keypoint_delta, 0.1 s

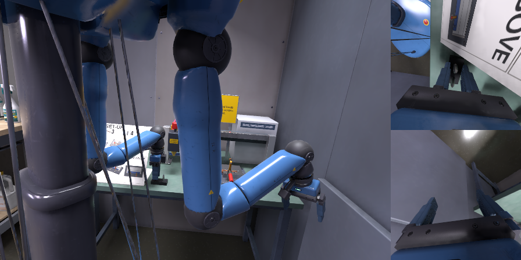R 389 394 580, 32 94 14, -70 14 70, 94. L -161 487 924, 0 100 0, 4 0 100, 28. Base. Camera 528, 2 25 97, 100 -8 0

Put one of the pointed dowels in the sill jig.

R500500500 L500500500499501473501501528 B500500500
